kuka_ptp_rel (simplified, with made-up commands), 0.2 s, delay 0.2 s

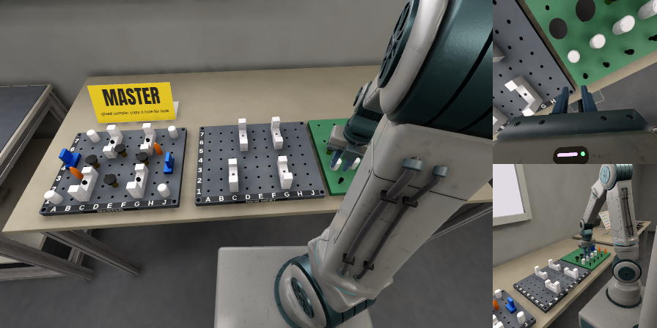R joints -23 6 -47 133 7 42 -7, 369 -122 114, 1 0 -100, -38 -93 -1, 24. Torso joints 493. Base. Head -1 54. Camera -4 149 644, 58 -1 -81, -1 -100 0

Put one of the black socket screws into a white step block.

PTP_REL {A1 1.91, A2 0.89, A3 0.66, A4 0.08, A5 0.93, A6 -0.75, A7 -7.78}
